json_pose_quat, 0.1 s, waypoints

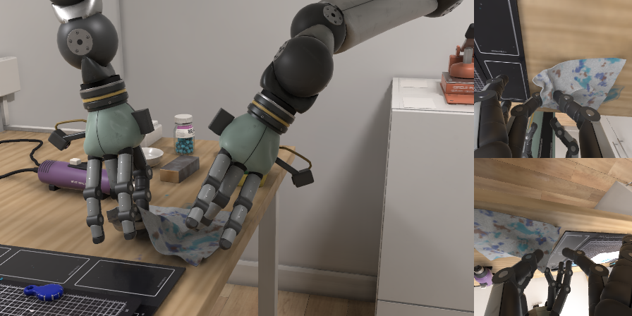R 261 329 62, 15 57 -81, -90 41 12, 29, tips 0 -25 145, 23 103 129, 0 23 147, -23 103 129. L 338 388 57, -17 -17 -97, 70 -71 0, 0, tips 0 9 146, 23 -77 145, 0 -7 148, -23 -78 145. Camera -371 639 366, 82 -48 -31, -50 -86 -1
{"right": {"position": [0.261, 0.329, 0.062], "rotation": [0.225, -0.497, 0.810, 0.214], "gripper": 0.029, "thumb": [0.000, -0.025, 0.145], "index": [0.023, 0.103, 0.129], "middle": [0.000, 0.023, 0.147], "ring": [-0.023, 0.103, 0.129]}, "left": {"position": [0.338, 0.388, 0.057], "rotation": [0.045, 0.918, 0.377, -0.113], "gripper": 0.000, "thumb": [0.000, 0.009, 0.146], "index": [0.023, -0.077, 0.145], "middle": [0.000, -0.007, 0.148], "ring": [-0.023, -0.078, 0.145]}}

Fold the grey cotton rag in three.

{"right": {"rotation": [0.223, -0.493, 0.813, 0.215], "gripper": 0.030, "index": [0.023, 0.103, 0.128], "middle": [0.000, 0.023, 0.146]}, "left": {"position": [0.340, 0.388, 0.060], "rotation": [0.044, 0.918, 0.377, -0.111], "thumb": [0.000, -0.016, 0.131], "index": [0.023, -0.078, 0.145], "middle": [0.000, 0.028, 0.124], "ring": [-0.023, -0.079, 0.145]}}
